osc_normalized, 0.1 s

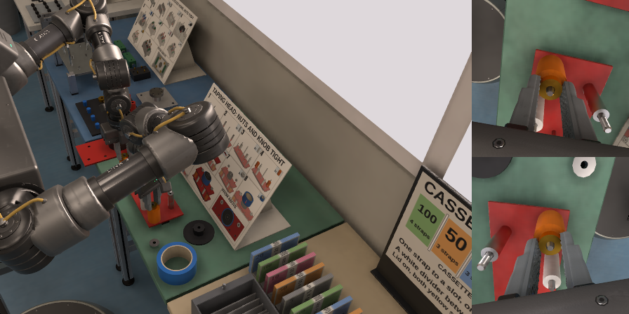R 394 -42 86, 0 0 -100, -94 -34 0, 23. L 394 188 84, 0 0 -100, 100 0 0, 23. Camera 105 -903 1064, 40 63 -66, 87 -49 6

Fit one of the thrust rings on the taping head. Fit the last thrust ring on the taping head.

[-0.001, 0.000, -0.002, 0.000, 0.000, 0.000, 1.00, 0.000, 0.000, 0.000, 0.000, 0.000, 0.000, 1.00]
